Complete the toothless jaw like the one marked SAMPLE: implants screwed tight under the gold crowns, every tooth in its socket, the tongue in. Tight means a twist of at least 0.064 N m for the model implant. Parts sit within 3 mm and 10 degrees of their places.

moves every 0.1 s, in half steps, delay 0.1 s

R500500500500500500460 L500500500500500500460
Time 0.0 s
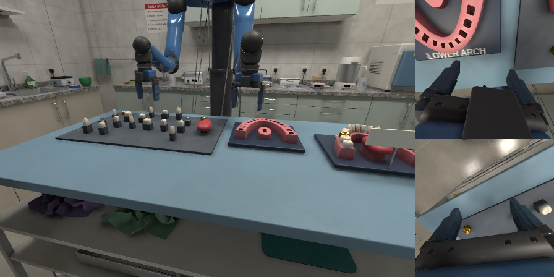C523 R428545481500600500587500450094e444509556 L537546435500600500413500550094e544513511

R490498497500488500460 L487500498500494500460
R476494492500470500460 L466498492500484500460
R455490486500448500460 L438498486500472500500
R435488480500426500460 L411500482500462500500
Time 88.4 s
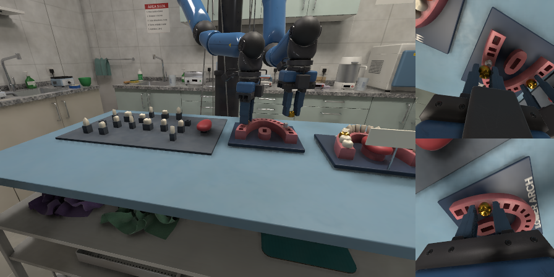C523 R532549405500600500547500588032e497476476 L565542397500600501400500496024e571496476

R500464500
R500468503
R498476503500502500495
R480486507500514500500
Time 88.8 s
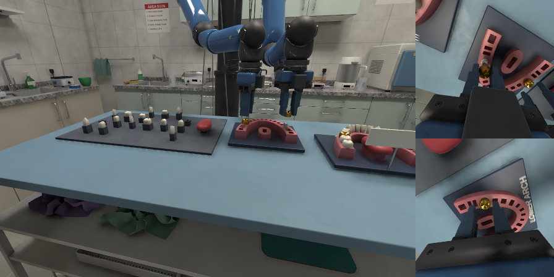C523 R531542405500600500548500588032e496477477 L563542397500600501400500496024e570496476

R455496513500528500500
R425500523500546500500
R400500529500562500500
R384500537500572500500
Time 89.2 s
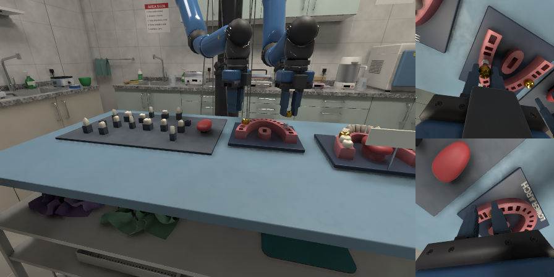C523 R516541410500600500574500567027e487486485 L563542397500600501400500496024e570496475

R377500540500576500500
R374500540502578501500
R374502540502580501500
R375502538502580501500
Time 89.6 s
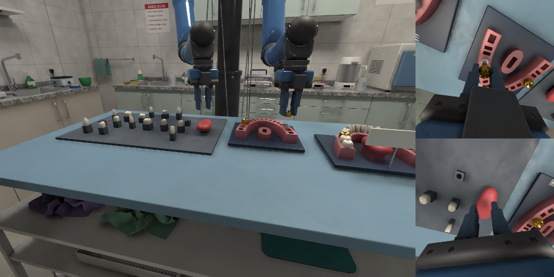C523 R492541418500600500598500521027e477493494 L563542397500600501400500496024e570496476

R374500537500580500500
R374500537500580500500
R374500540502578501500
R374500540502578501500
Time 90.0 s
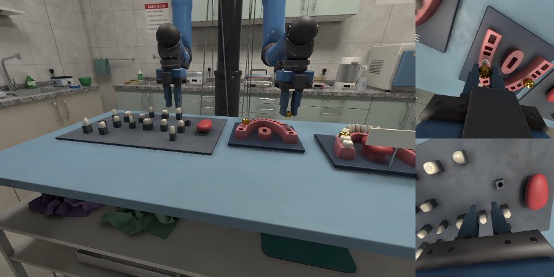C523 R460541428501600500589499454027e466498506 L563542397500600501400500496024e570496476

R374500537500580503500
R374500537500580503500
R373500539502578501500
R373500539502578501500
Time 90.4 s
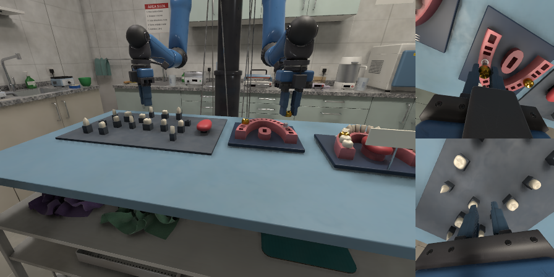C523 R433541437501600500546500411027e459499510 L563542397500600501400500496024e570496476

R374500537500578503500
R383500534499572502500
R399500531499564502500
R425498523502548501500
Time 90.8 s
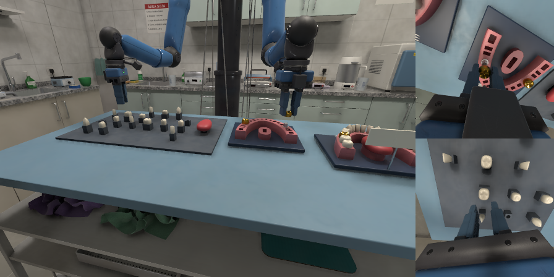C523 R407542445501600500492500400027e452498510 L563542397500600501400500496024e570496476

R451498515502532501500
R475498506500516503500
R492500501
hold
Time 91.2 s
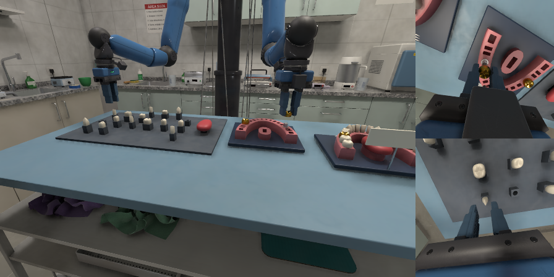C523 R400541447500600500477500403027e449497509 L563542397500600501400500496024e570496476

hold
L500508500500502500500
L498518499
L498526499498502499500
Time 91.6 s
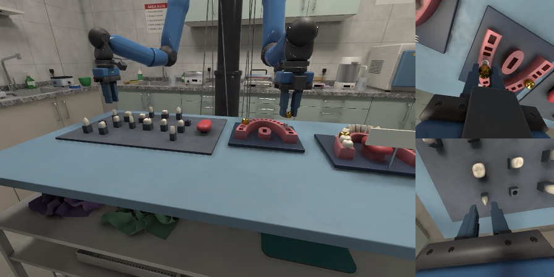C523 R400541447500600500477500403027e449497509 L563544397500600501400500497024e570496476

L499528502
L499522502
L500512500
hold
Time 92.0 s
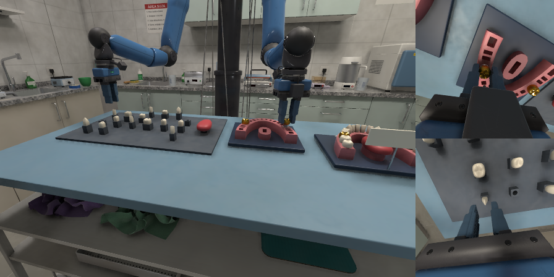C523 R400541447500600500477500403027e449497509 L563548397501600500400501498024e570497476

L500504500
R501500498
hold
L500500500
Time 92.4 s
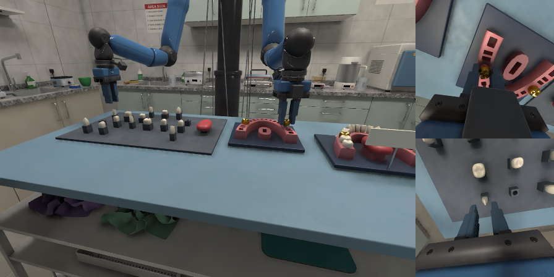C523 R400541447500600500477500403027e449497509 L563549397501600500400501498024e570497477

L501504498499500502500
L501508498500500503514
L500510500499500502508
L500506500500500500500
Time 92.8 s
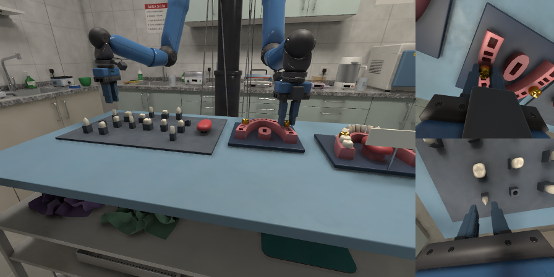C523 R401541447500600500477500403027e449497509 L563550397499600500400499498024e570497477

L500502500
hold
hold
hold
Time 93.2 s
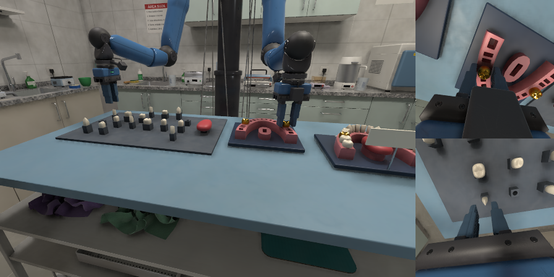C523 R401541447500600500477500403027e449497509 L563551397500600500400500498032e570497477

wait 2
L500492500
L500482500498500499500
L500472500
L502466501
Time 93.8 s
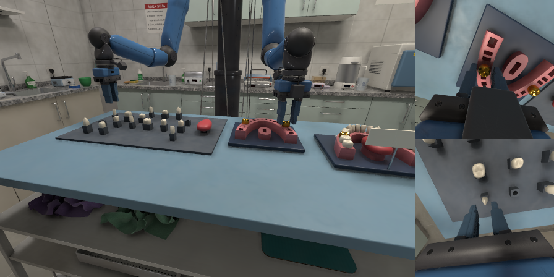C523 R401541447500600500477500403027e449497509 L563547397500600499400500498032e570497477

L500468500
L496474502500502500503
L480486510500510500500
L459496521500520500500
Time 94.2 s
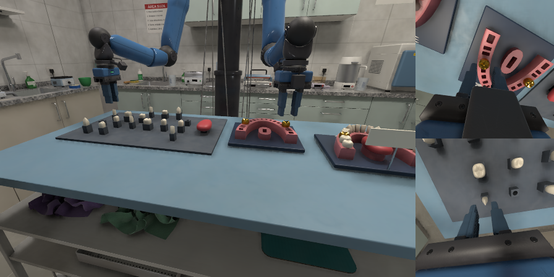C523 R401541447500600500477500403027e449497509 L561541398500600499400500501032e570497477

L431500535500532500500
L406500547500544500500
L392500556500550500500
L384500560502554501500
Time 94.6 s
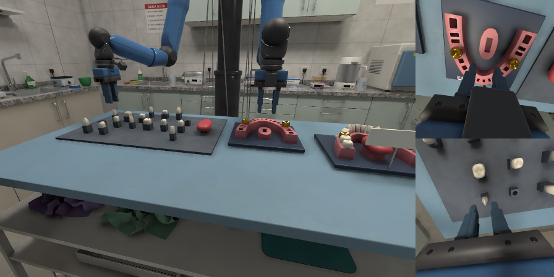C523 R401541447500600500477500403027e449497509 L545542406500600499404500527035e566498481

L381500560502556501500
L382500559500556500500
L382500559500556500500
L382500559502556501500
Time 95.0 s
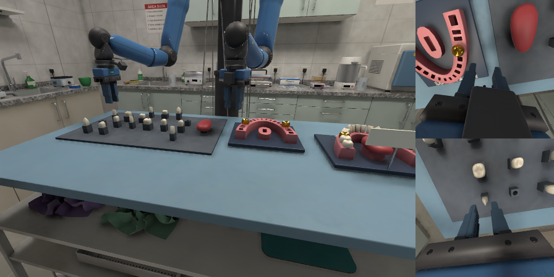C523 R400541447500600500477500403027e449497509 L519542420501600499424501565035e561499487

L380498559502556501500
L380498559502556501500
L380498559502556501500
L382500559502556501500
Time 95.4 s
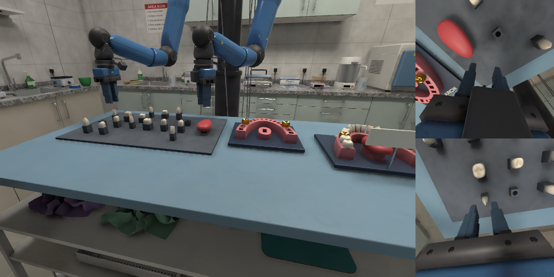C523 R400541447500600500477500403027e449497509 L489542435501600500463500593035e548496487

L381500558499556502500
L381500558499556502500
L390498555502552501500
L404498547502544501500
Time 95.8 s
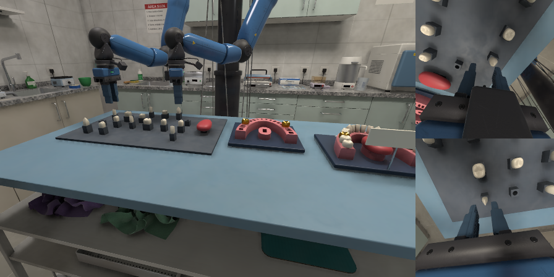C523 R400541447500600500477500403027e449497509 L464542448501600500505500600035e533490487

L429498534500532503500
L453498522500522503500
L477498510
L494498501500504500500
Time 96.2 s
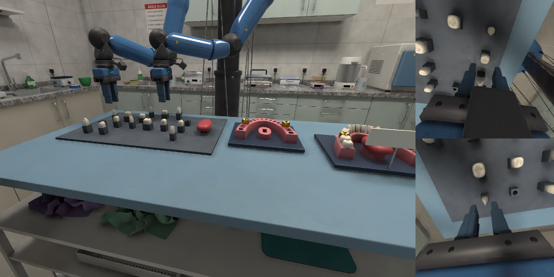C523 R400542447500600500477500403027e449497509 L452542454500600500523500597035e525486487

hold
hold
hold
hold
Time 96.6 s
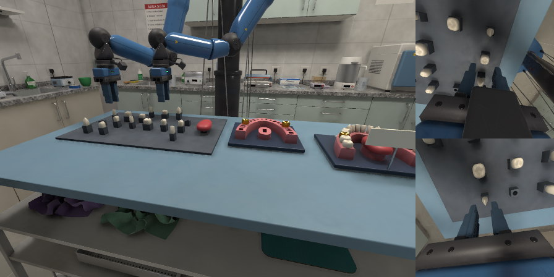C523 R401541447500600500477500403027e449497509 L452542454500600500523500597035e525486487

L499508502500498500500
R500500500500500497500 L500516500502498501500
R501510498 L500524500500498503500
R501522498500500500500 L500532500
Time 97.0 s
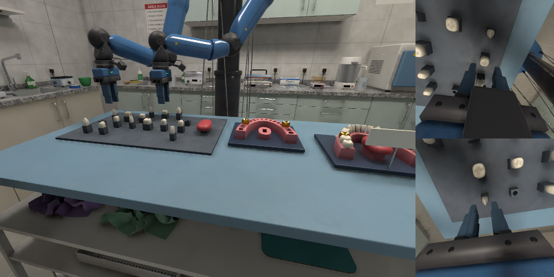C523 R400542447501600500477500403027e449497509 L452545454499600500522500598035e525486487

R501532498 L502534501
R500538500 L502532501
R500538500 L500528500
R500532500 L500522500500500500500
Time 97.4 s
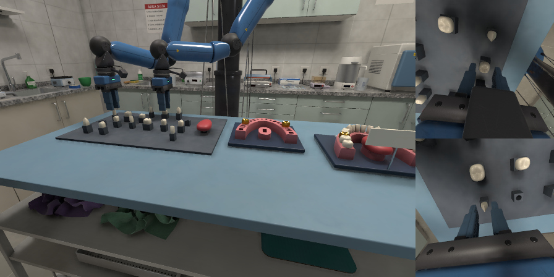C523 R400549446501600500477500403027e449497509 L452552454499600500522500598035e525486487

R500520500 L500514500
R500510500 L500508500
R500504500
L500500500
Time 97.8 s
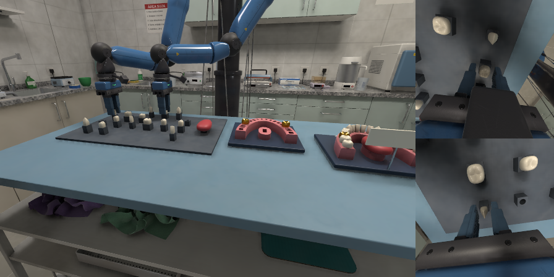C523 R400554446500600500477500403027e449497509 L452555454499600500522500598035e525485487

hold
R500498500500500500473 L500500500500500500465
hold
R500500500
hold
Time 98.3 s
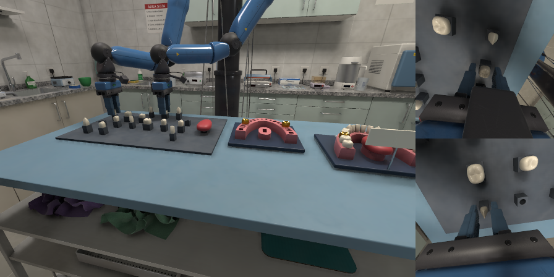C523 R400554446501600500477500403014e449497509 L452555454499600500522500598028e525485487

hold
hold
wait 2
R500490500 L500488500
R500476500499500502500 L500476500
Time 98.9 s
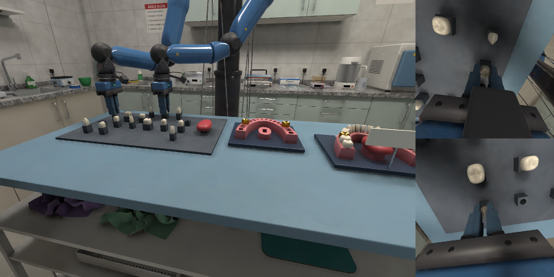C523 R400554446501600500477500403013e449497509 L452555454499600500522500598020e525486487

R500462500 L502464501500500497500
R500454500 L504454501
R500450500 L517450491500494500500
R504450501 L538452476500488500500
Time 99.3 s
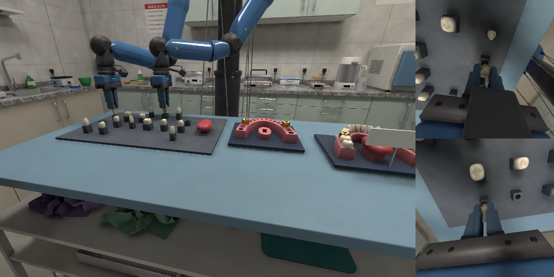C523 R400546446500600500477500403013e449497509 L452547454500600500522500598020e525486487

R524458495500498500500 L565460461501480498500
R547470491500496500500 L584468449501474498500
R575484487501492498500 L598484441500470500500
R599494482501490498500 L606496437500466500500
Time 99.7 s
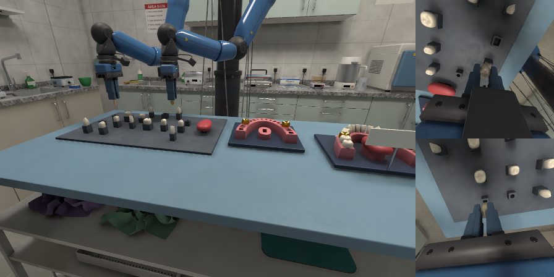C523 R407537445500600499480499402013e453498509 L468537444500600500505500600020e537492485

R616500480500488500500 L607500438500466500500
R623500478500486500500 L606500437498466499500
R624500479500486500500 L604500436500466497500
R623500478500488497500 L604500436501468498500
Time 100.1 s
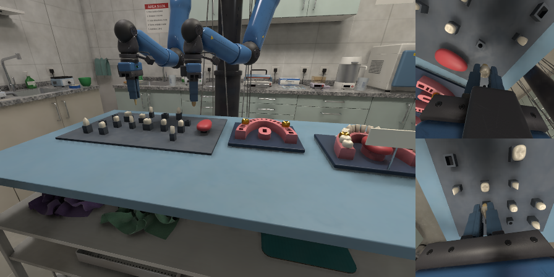C523 R433536440499600500490500401013e461500512 L492537430500600500478500598020e549496484

R624500476500488497500 L606500437500468500500
R625500477501486498500 L607502435498466499500
R625500477500486500500 L605500434498466499500
R627500476498486499500 L604500436500466497500
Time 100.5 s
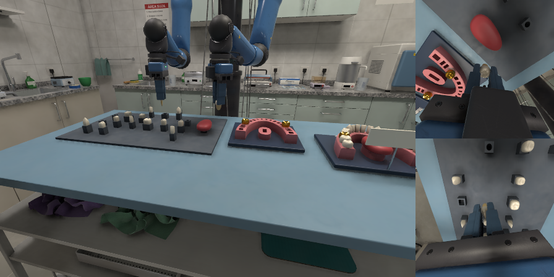C523 R458536436499600500498500400013e466500512 L512537417499600500457499590020e555497482

R627500476500486497500 L606500437500466497500
R624500476500488497500 L604500436498466499500
R625500474498488499500 L604500436498468499500
R627500476498486499500 L604500436500468500500
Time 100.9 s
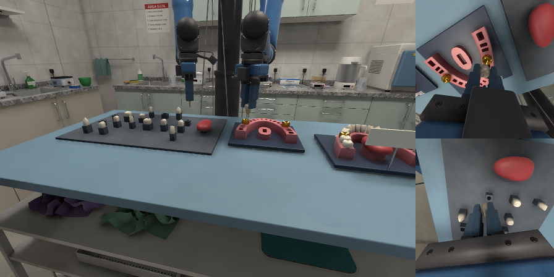C523 R485536430499600500509500400013e473498506 L535537403500600500435500576020e562496476

R627500476501486498500 L605498434500466500500
R627500476501486498500 L607498435498466499500
R627498476498486499500 L606498437498466499500
R624498476498488499500 L603498437498468499500
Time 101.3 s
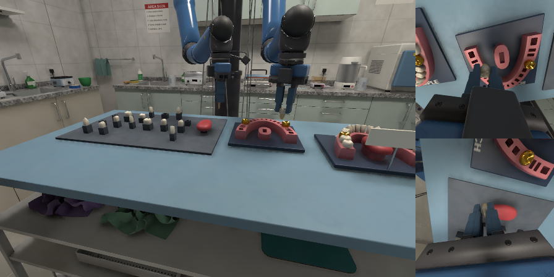C523 R513537425499600500519501402013e483493497 L559537388500600500418499557020e568492466

R614498479500488497500 L595498441498470499500
R600498481500488497500 L583500447498474499500
R575498484498492499500 L562498462498480499500
R548498489498496499500 L538496476500488500500
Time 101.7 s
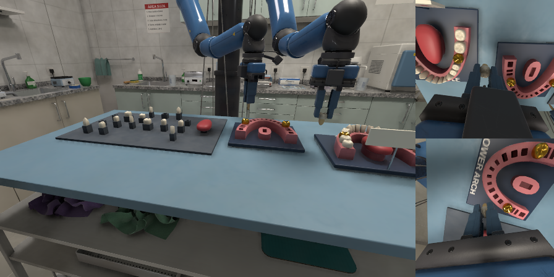C523 R541537420499600500529500404013e499483486 L582538374500600500406500535020e577483453

R524498495 L516498489500494500500
L502498497
hold
hold
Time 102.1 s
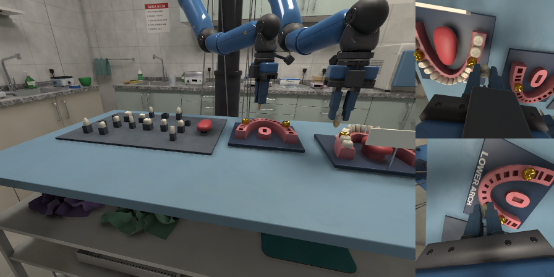C523 R546537419500600500530500405013e501481485 L586537371500600500405499531020e578482451

hold
hold
R501500498
R501500498
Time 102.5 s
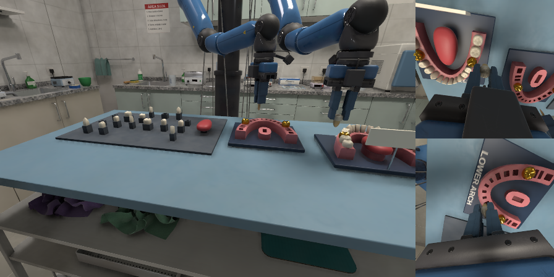C523 R545537419500600499530500405013e501482485 L586537371500600500405500531020e578482451

hold
hold
R499508502500498500500
R499518502
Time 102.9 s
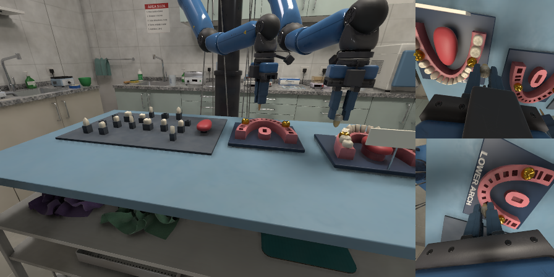C523 R546537418500600499531499405013e501481485 L585537371500600500405500531020e578482451

R499526502
R500532500
R500530500
R500524500
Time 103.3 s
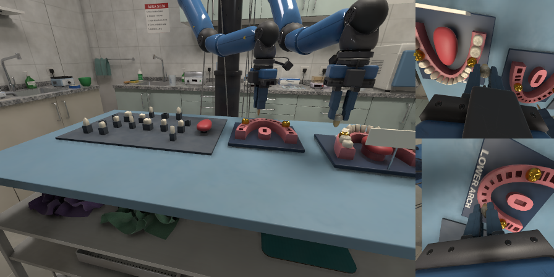C523 R545543419500600500531500405013e501481485 L586537371500600500405500531020e578482451

R500516500500498500500
R499508502
R500504500
hold
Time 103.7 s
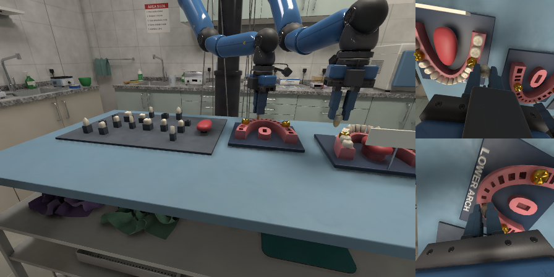C523 R545546419500600500532500405013e501481485 L585537371500600500405500531020e578482451

hold
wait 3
R498498503
hold
hold
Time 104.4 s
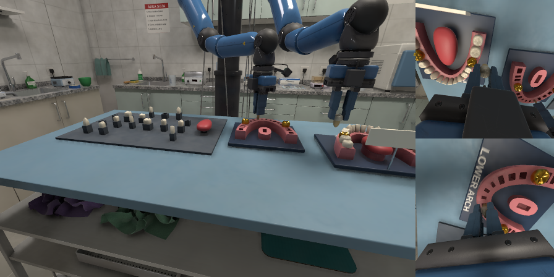C523 R545546419500600500532500405013e501481485 L585537371500600500405500531020e578482451

hold
R503508500501502498500
R503516500
R502518501500502500500
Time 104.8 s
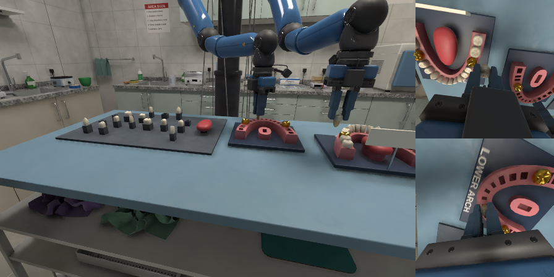C523 R546548419500600500531500405013e501481485 L585537371500600500405500531020e578482451

R500516500500500500514
R500512500500500500508
R500506500
hold
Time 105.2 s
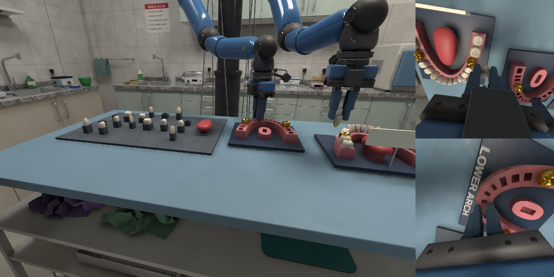C523 R545551419500600500531500405020e501480484 L585537371500600500405500531020e578482451

hold
hold
hold
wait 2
R500492500
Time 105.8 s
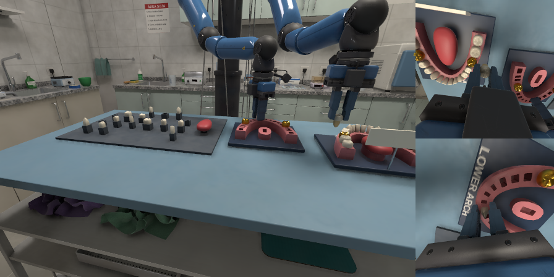C523 R546551419500600500531500405021e501480484 L585537371500600500405500531020e578482451

R500482500 L500500500500500497500
R500470500
R500462500 L496500502
R499466502 L478498509
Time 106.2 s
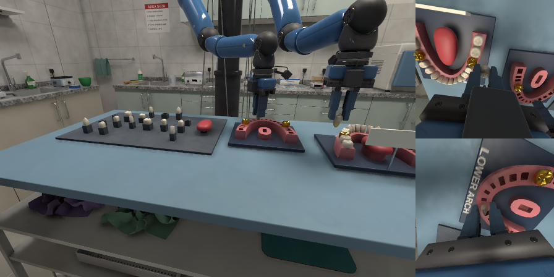C523 R546546418500600500531500405021e501481485 L585537371501600500405501531020e578482451

R496474502499498502517 L457498517
R478486506500488500500 L429500527
R456496509500474500500 L403502535
R426500514500458500500 L385500538
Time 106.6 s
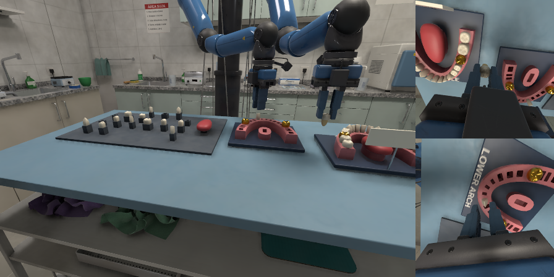C523 R544542419500600500535500406021e499482486 L576537375501600500405501531020e574485455

R401500518500444500500 L379500541
R386500521500436500500 L377500542
R380500522500430500500 L379500544502498501500
R377500522502428501500 L388500538
